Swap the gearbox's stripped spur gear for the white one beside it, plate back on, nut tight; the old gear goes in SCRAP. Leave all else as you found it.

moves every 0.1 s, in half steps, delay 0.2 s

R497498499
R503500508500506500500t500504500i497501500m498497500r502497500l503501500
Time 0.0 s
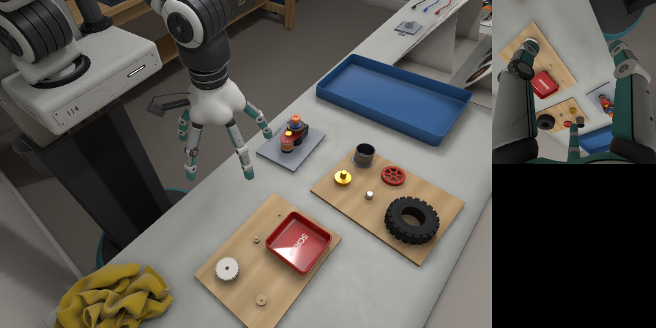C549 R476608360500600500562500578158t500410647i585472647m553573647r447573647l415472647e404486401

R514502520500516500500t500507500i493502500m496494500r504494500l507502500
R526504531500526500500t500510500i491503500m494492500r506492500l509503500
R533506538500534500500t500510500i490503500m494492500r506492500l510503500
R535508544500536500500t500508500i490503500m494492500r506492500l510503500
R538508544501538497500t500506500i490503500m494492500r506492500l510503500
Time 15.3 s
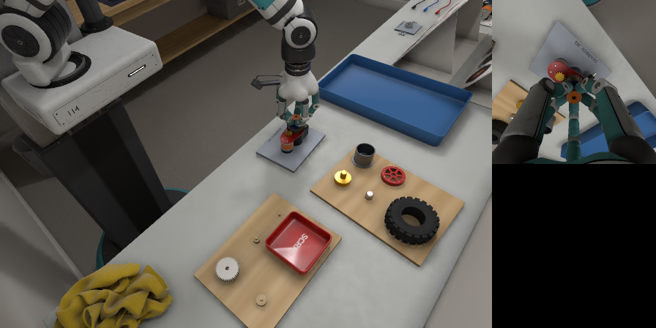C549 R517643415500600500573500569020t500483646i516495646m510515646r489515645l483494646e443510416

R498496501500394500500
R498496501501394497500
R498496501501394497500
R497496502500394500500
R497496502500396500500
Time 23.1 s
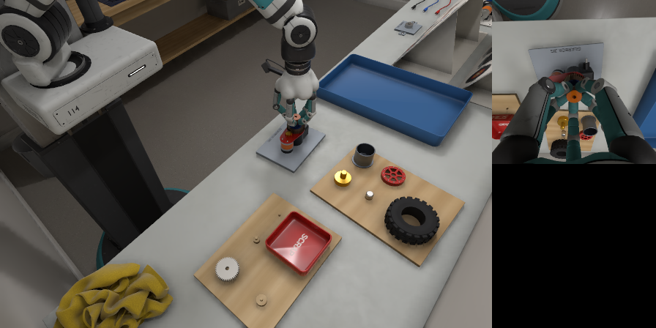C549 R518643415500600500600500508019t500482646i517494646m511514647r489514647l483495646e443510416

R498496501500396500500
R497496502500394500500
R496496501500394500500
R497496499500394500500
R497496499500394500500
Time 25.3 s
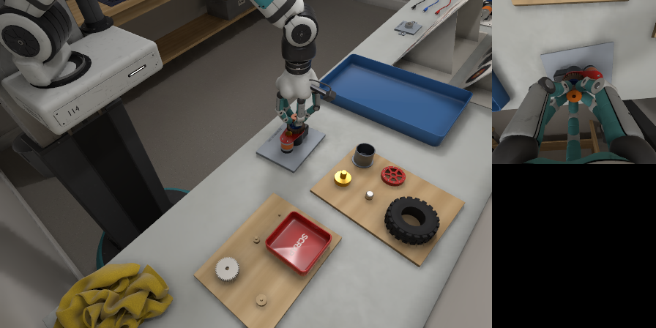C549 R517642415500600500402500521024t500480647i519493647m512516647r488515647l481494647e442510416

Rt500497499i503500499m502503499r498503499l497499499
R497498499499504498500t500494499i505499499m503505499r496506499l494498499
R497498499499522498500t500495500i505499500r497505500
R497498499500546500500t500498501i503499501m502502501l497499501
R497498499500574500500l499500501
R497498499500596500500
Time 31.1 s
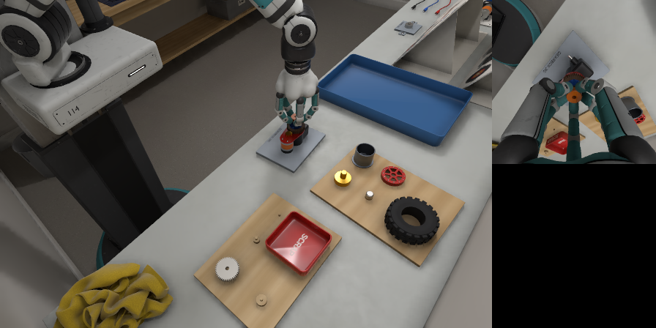C549 R517643415500600500579500438019t500483646i516494647m511514647r489514646l483495646e442510416

R497496499500394500500
R497498499500396500500
R498498501500396500500
R498496501500394500500
R498496501500394500500
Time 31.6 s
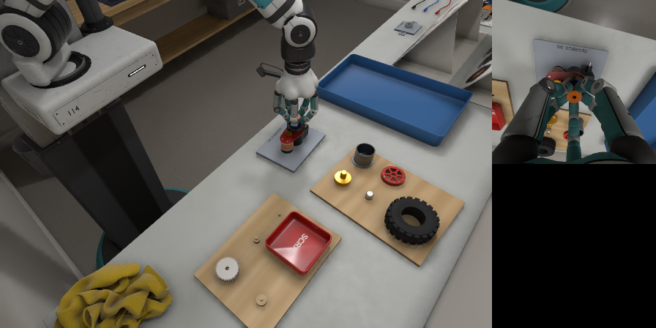C549 R517643415500600500595500530019t500483646i516494647m511514647r489514646l483495646e443510416

R498498501500394500500
R498498501500394500500
R498496501500396500500
R498496501500396500500
R497498499501394497500
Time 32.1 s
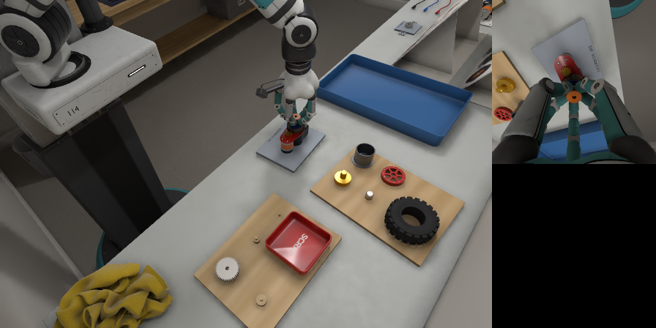C549 R518643415499600500529500596019t500483646i516494647m511514647r489514646l483495646e443510416

R496498501501394497500
R497496502500394500500
R497498502500394500500
R496498501500396500500m481476480r519479481l528508481
R496496501500396500500
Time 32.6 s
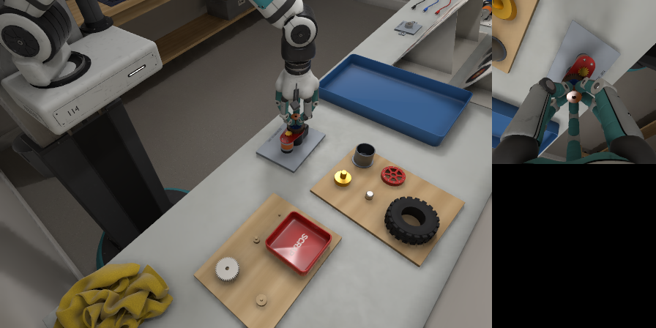C549 R518643415500600500437500578019t500483646i517494647m511514647r489514646l483495646e443510416

R496498501500414500500
R496498501500454500500
hold
hold
R496496501t500517490i476508485m484480485r515482485l523508485
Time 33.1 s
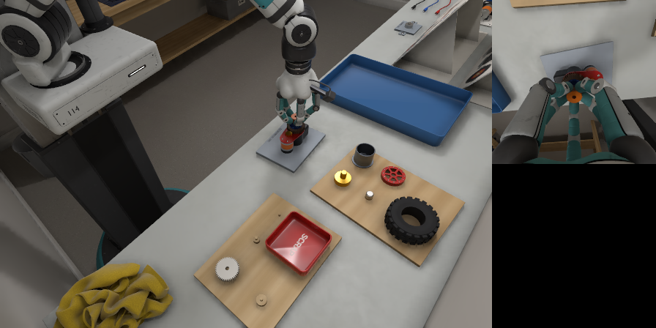C549 R518643415500600500402500520019t500483646i517494647m511514647r490515646l484494646e443510416

Rt500507496i490503495m494492495r506493495l509503495
Rt500499500i499500500m500499500r500501500l500499500
R497496499i500500499m500501500
R497496499i500500499r500501500l500500499
Rt500500499i500500499m500501499l500500499
Rt500498499i502500499m501502499r499502499l498500499
R497496499502504499500t500494499i506499499m503505499r496505499l494499500
R497496499502524499500r496505500
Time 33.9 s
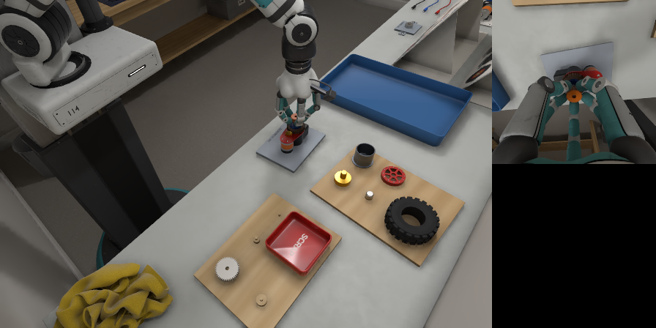C549 R518642415500600500402500521025t500480647i519493647m513516647r488517647l481493646e442510416

R497498499500548500500i504499500r498503501
R497498499500574500500i501500501r500500501
R497498499500594500500
R497496499500602500500m499500500r500499500
R497496499500604500500
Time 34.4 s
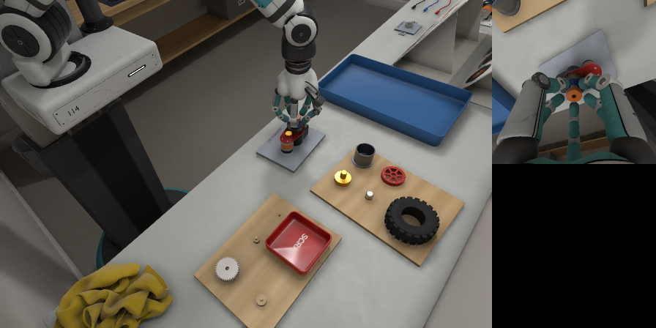C549 R518642415500600500419500559035t500474646i524492647m515521646r485521647l476492647e442510416

R497496499500606500500
R497498499500606500500
R497498499498604501500
R497498499498604501500
R498496501500606500500
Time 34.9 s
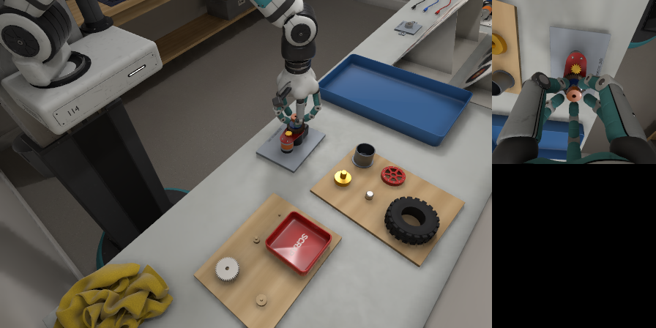C549 R518642415500600500503500600035t500474646i524492647m515521646r485520647l476492647e442510416

R498496501500606500500
R497496499500604500500
R496498501500604500500
R496498501499606498500
R497498499499606498500
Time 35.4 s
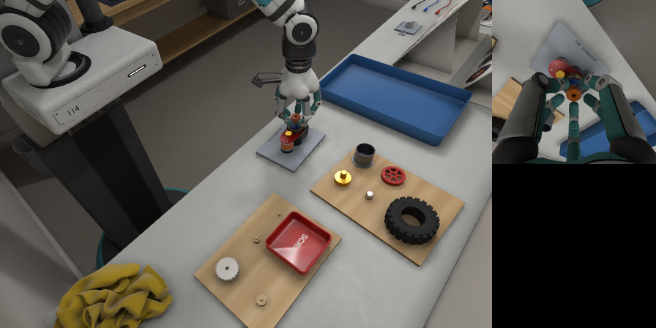C549 R518642415499600500589501546035t500474646i524493647m515521646r485520647l476492647e442510416

R497496499500604500500
R497496499502604499500
R497496499502606499500
R497498499500606500500
R499498498500604500500
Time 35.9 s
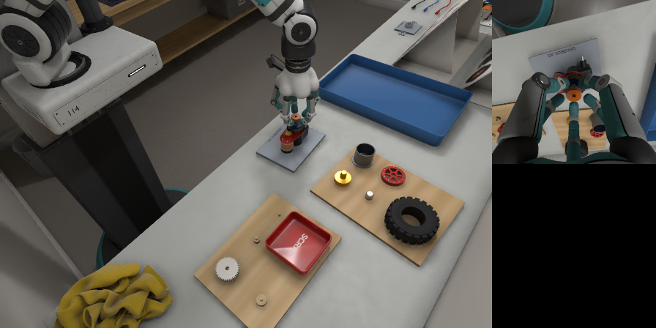C549 R517642415500600500588500453035t500474646i524493647m515521646r485520647l476492647e442510416

R497498499500604500500
R497496499500606500500
R497496499500606500500
R497496499500604500500
R497498499500604500500
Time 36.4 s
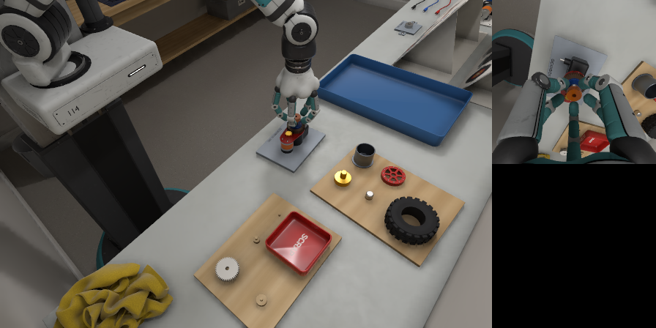C549 R518641415500600500520500402035t500474646i524493647m515521646r485520647l476492647e442510416

R497498499499606498500
R497498499499606498500
R496496501500604500500
R497496499500574500500
R497496499500532500500
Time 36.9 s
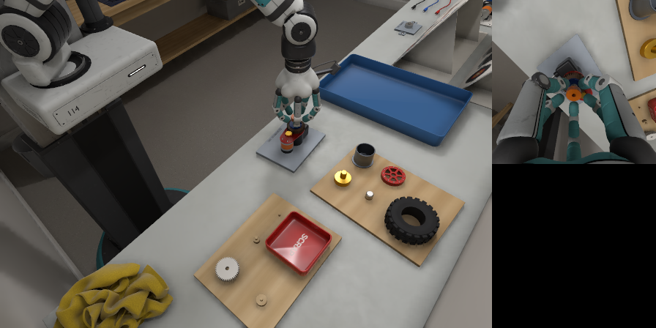C549 R517641415500600500424500435035t500474646i524493647m515521646r485520647l476492647e442510416

hold
hold
R498500501t500499501i498500500r501500500l501500500
Rt500503501i495501500m498497500r503497500l504501500
Rt500504500i494502499m498496500r503496500l505501500
Rt500506500i494502500m498496500r503496500l505501500
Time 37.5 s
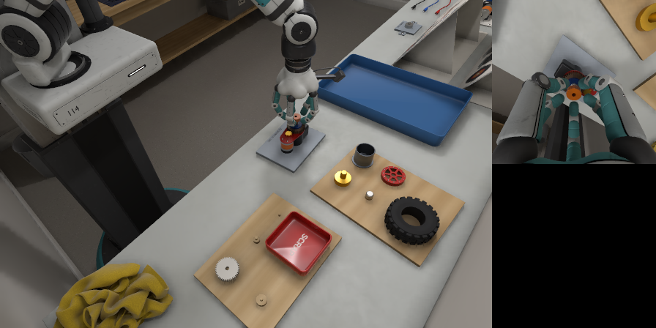C549 R518641415500600500416500446035t500474647i523493647m514521646r486520647l476492647e442510416

Rt500505500i495502500m497496500r503495500l505502500
Rt500505500i499500500m497496500r503495500l505502500
Rt500505500i500500499m498498500r500499499l505502500
R497500499500496500500t500504498i492503496m496495497r504494496l506502497
R497500499500478500500t500511493i480507489m490486490r511485489l516505490
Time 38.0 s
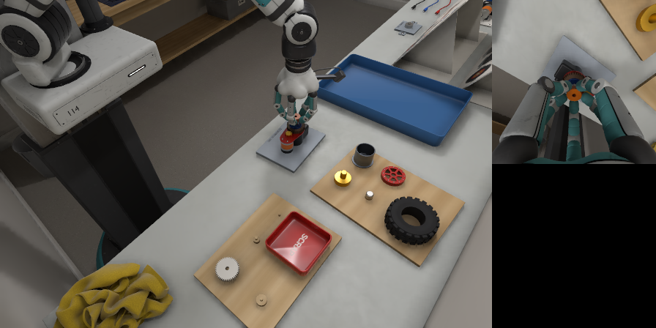C549 R518641415500600500416500446023t500481647i519494648m512516647r488516648l482494647e442510416

R497500499500454500500t500518488i472509482m484478482r517477482l526508482
R497498499500426500500t500520487i470510479m483476480r519475479l528510479
R497496499500404500500i471509480
R497496499502396499500t500519488r520477480
R497496499502396499500
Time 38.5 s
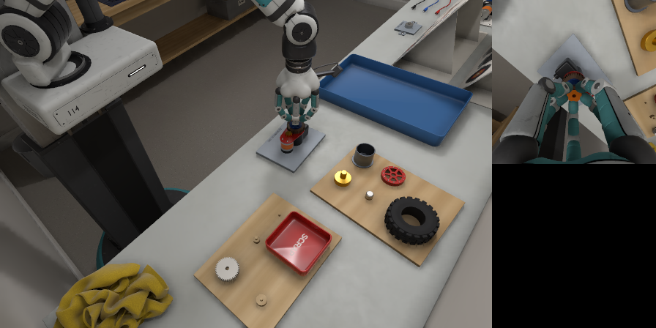C549 R518642415499600500437500422020t500483646i516495646m511515646r488514646l484494646e442510416

R497496499500396500500
R497496499499394498500
R497496499500394500500
R497496499500394500500
R499496498500394500500
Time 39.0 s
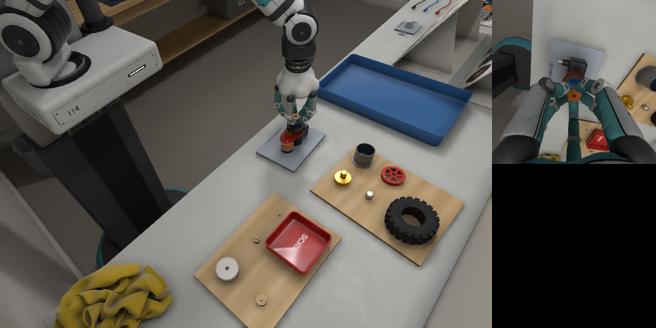C549 R517642415500600500537500407020t500483646i516495646m511515646r489514646l484494646e442510416

R499496498502396499500
R499496498500396500500
R500496500500394500500
R498496501500394500500
R498496501500394500500
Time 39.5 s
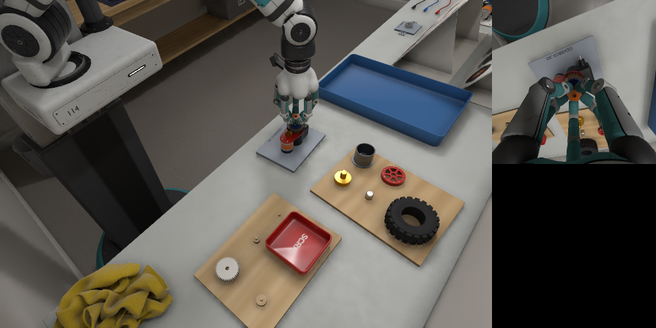C549 R517642415500600500598500478020t500483646i516494646m511515646r489514646l484494646e442510416

R498496501500394500500
R498496501500396500500
R498496501500396500500
R498496501500394500500m482477481r520477480l527511480
R498496501500394500500
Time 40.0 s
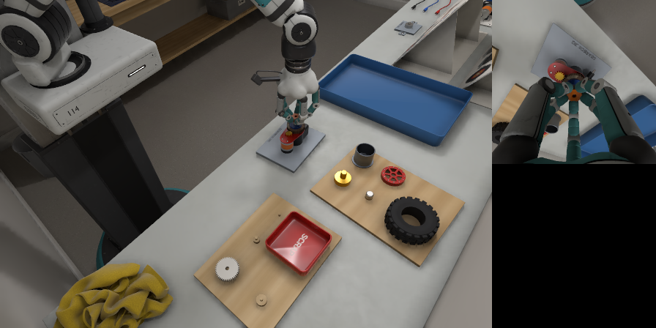C549 R517642415500600500573500568020t500483646i516494646m511515646r489514646l484494646e442510416

R498496501500394500500
R498494501502396499500
R497494502502396499500
R497492502500394500500
R497490502499394498500
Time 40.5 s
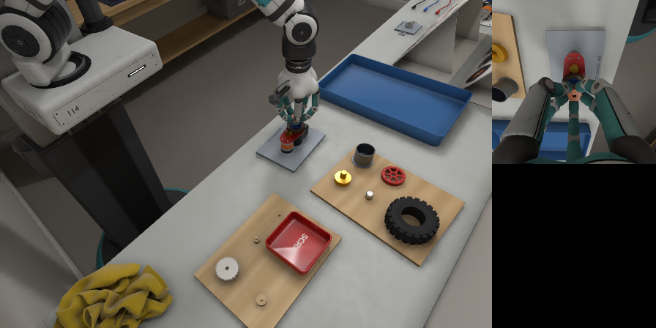C549 R518641415500600500494500600020t500483646i517494646m511515646r489514646l484495646e442510416

R497490502500394500500
R496494501500394500500
R497498499500396500500
R496498498500426500500t500518489i472511480m481478480r519477480l527509480
R497498499500468500500
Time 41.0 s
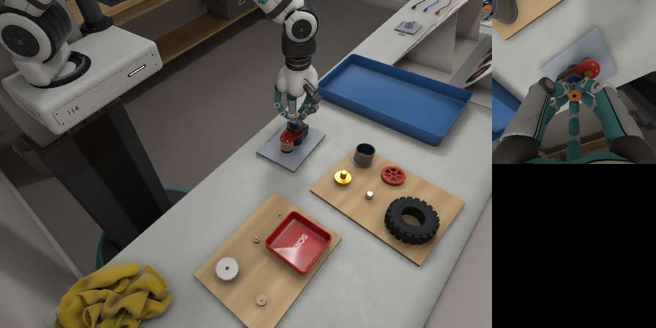C549 R518640415500600500414500551020t500483646i516494646m512515646r490515646l484495646e442509416

hold
hold
R495480496
R489464491502504499500
R469462468502508499500
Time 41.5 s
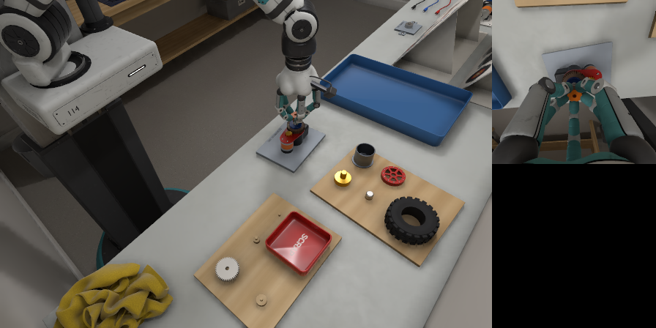C549 R518640415500600500402500520020t500483646i517494646m511515646r490515646l484495646e441508416

R443474442500510500500
R428486423500512500500
R423496419500514500500
R423512419498516501500
R426532424498514501500
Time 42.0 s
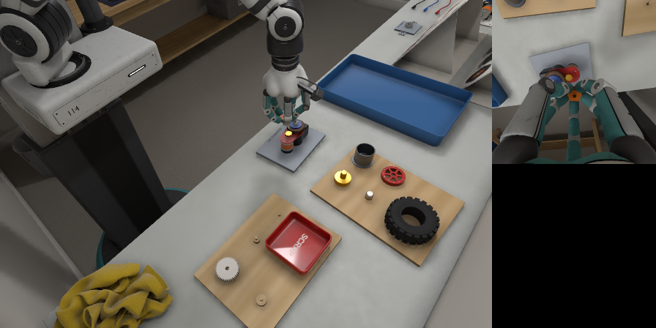C549 R508634404500600500404500527020t500483646i517494646m511515646r490515646l484495646e433501411

R439558435498514501500
R452580451500514500500i472511480m480478480r520477480
R469594468500514500500
R480592482500512500500
R490574492498508501500
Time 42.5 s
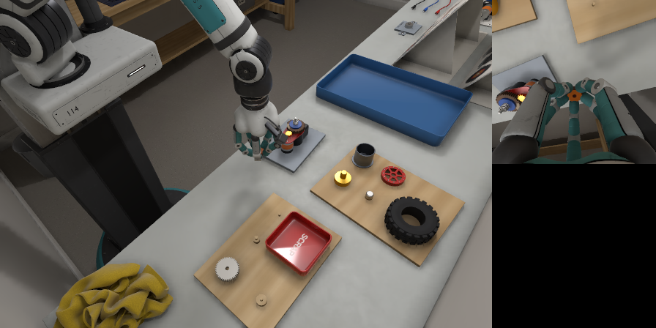C549 R490648385500600501409500541020t500483646i517495646m511515646r490515646l484495646e434504400

R494554499497506499500
R497534499
R497518499
R497506499
hold
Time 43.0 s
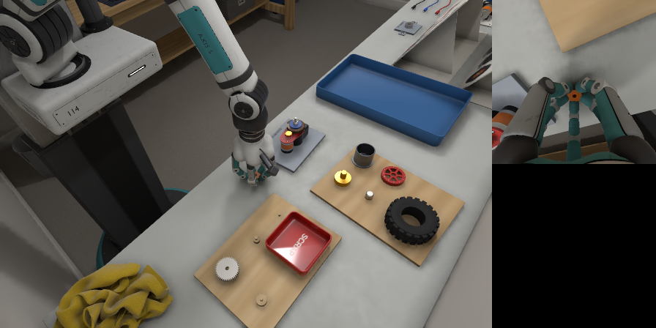C549 R489664383500600500412500547020t500483646i517495646m511515646r489515646l484495646e442512397

hold
Rt500509495i485506491m489488491r511488491l515505491
R497498499t500501500i499500500m500499500r500499500l501500500
Rt500499500i501500500m500501500r500501500l499500500
hold
Rt500500499i500500499m500500499r500500499l500500499
R497498499t500499499i501500499m500500499r500501499l500500499
R497496499t500495500i505499500m502503500r497504500l496499500
R497490499t500490500i510497500m505507500r495508500l490497500
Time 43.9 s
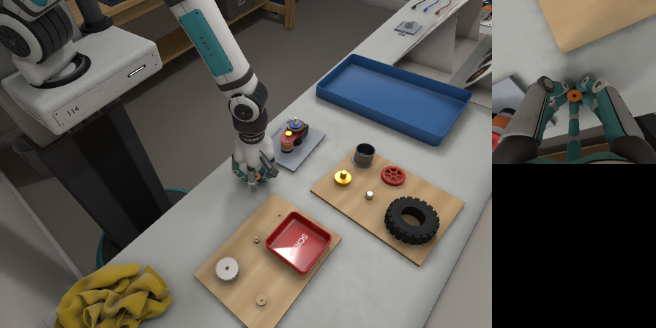C549 R489665383500600500412500547025t500481646i519494647m513517646r488517646l481494646e442512397

R498476501t500491501i510497500m505508500r495507500l490497500
R498460501i506498500m503505500
R501432504l497499500
R506410508t500499500
R519398521
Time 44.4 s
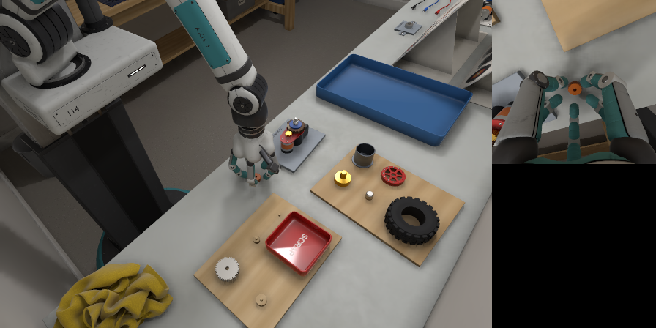C549 R489656384500600500412500547043t500471646i529491646m517524646r483524646l472491646e437507399

R532404536
R548424556
R562446569
R570472578
R572490579
